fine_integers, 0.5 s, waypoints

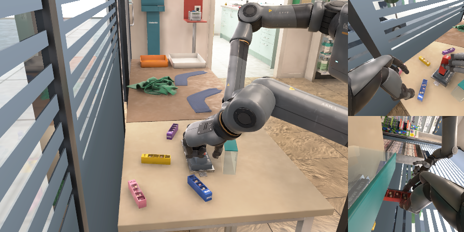R 574 32 130, 89 12 -43, 0 97 26, 8, tips 17 28 123, 25 59 124, 6 45 63, -14 43 56. L 598 217 174, -13 -40 -91, -95 31 0, 28, tips 17 -15 124, 26 -77 125, 6 -44 75, -13 -40 67. Base. Camera 693 850 552, -3 -91 -40, -100 3 1
57409,3206,13017,1635,20197,2709,767,1668,2795,12332,2463,5947,12446,560,4479,6312,-1354,4261,5650,59826,21702,17404,16272,-22356,3584,2842,1693,-1541,12359,2626,-7686,12484,560,-4379,7517,-1307,-3988,6688,0,0,0

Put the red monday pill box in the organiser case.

57193,3231,12602,1620,20178,2705,0,2047,4401,11916,2371,4551,11914,560,4487,6314,-1343,4265,5642,59790,21688,17387,16311,-22426,3472,2815,1705,-1562,12358,2621,-7735,12484,560,-4408,7554,-1296,-3989,6677,-10,-1,-4
